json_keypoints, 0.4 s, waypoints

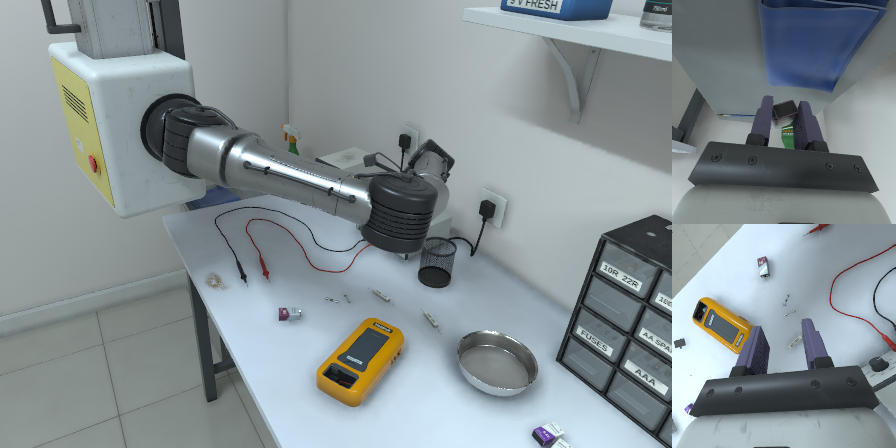R 374 -357 952, -58 26 -77, 54 83 -13, 42. L 388 513 750, 37 0 -93, 9 100 3, 28. Base. Camera -280 -998 1470, 56 66 -50, 78 -63 4
{"right": {"points": [443.7, -388.9, 1044.0, 356.9, -383.4, 955.6, 390.7, -331.6, 947.7]}, "left": {"points": [344.2, 513.1, 862.1, 390.2, 536.6, 751.2, 386.1, 489.1, 749.7]}, "base": [0.0, 0.0, 0.000]}

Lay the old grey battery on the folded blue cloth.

{"left": {"points": [337.9, 562.3, 792.2, 386.9, 574.1, 682.8, 385.8, 553.7, 682.0]}, "base": [-0.1, -0.1, 0.000]}
